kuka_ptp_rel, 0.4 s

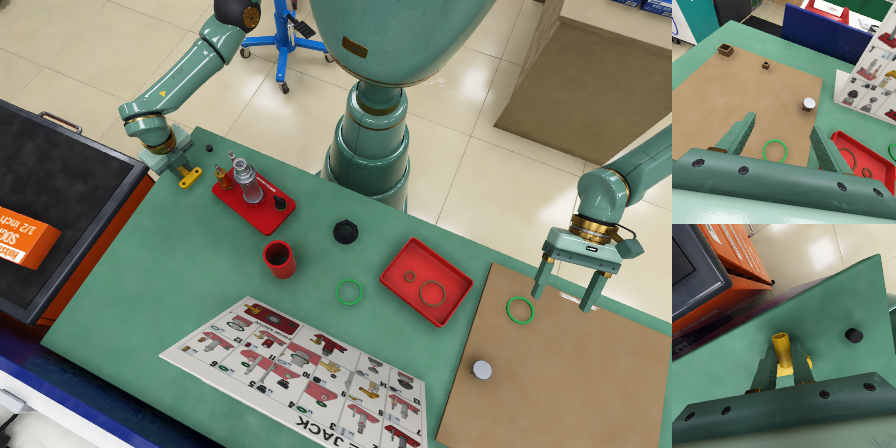R joints 34 -2 11 48 143 96 57, 496 -264 15, 0 0 -100, -100 5 0, 19. L joints 20 95 -83 107 -30 -42 -24, 312 584 164, 74 27 -62, 35 -94 0, 76. Torso joints 548. Base. Camera 660 321 853, -30 -21 -93, -58 81 1

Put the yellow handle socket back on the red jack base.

R: PTP_REL {A1 -0.59, A2 -0.07, A3 -0.48, A4 2.16, A5 -0.63, A6 2.12, A7 -0.80}
R: GRIP(13.4)
L: PTP_REL {A1 -0.01, A2 0.02, A3 -0.02, A4 0.02, A5 -0.04, A6 -0.03, A7 0.06}
